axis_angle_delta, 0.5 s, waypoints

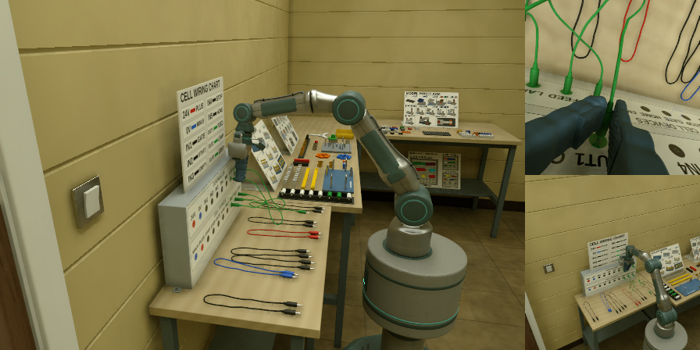R 661 68 199, 4 19 -98, -14 97 18, 9. Base. Camera 125 1365 716, 30 -89 -34, -95 -32 0

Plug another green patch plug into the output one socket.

position: 1.6 0.1 -0.2; rotation: -0.13 0.99 -0.04 0.5; gripper: 0.5
base: 0.0 0.0 0.0
